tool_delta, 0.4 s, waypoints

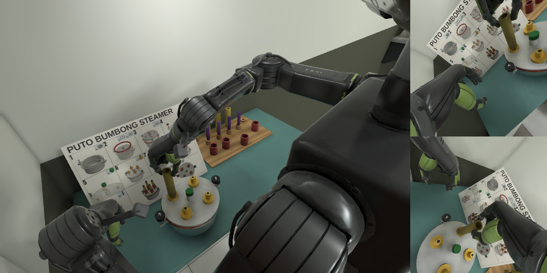R -135 444 405, 0 100 0, -98 0 18, 11, tips 16 29 124, 16 65 125, 7 45 63, -10 42 55, -22 42 50. L -246 498 260, 0 100 0, 35 0 -94, 41, tips 15 -19 124, 23 -75 125, 6 -75 125, -10 -40 66, -22 -39 60. Base. Camera 1470, -4 62 78, 100 6 0

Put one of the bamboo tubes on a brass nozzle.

R500500504500500500489t500510498i501490498m500499500r500500500l500500500 L500500500500500500501t500500500i500501500m500500500r500500499l500501500 B500501500
